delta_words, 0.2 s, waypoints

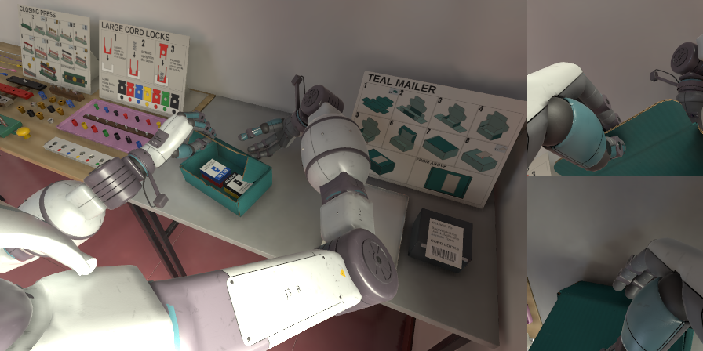R -62 635 696, -95 26 -16, 17 90 41, 88, tips 21 4 153, 30 112 154, 6 112 154. L -161 523 602, 45 62 64, -35 78 -51, 0, tips 21 -51 152, 30 -67 154, 6 -69 153. Base. Camera 1548, -2 74 67, 100 3 0

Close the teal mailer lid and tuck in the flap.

R left 12 down 2 away 7 tipaway 2 cw 3 tipright 1 close 7t500502500i500498500m500499500 L left 2 down 3 near 3 tipaway 7 ccw 1 tipright 6 open 1t505466483i499525488m501510495 B500499500
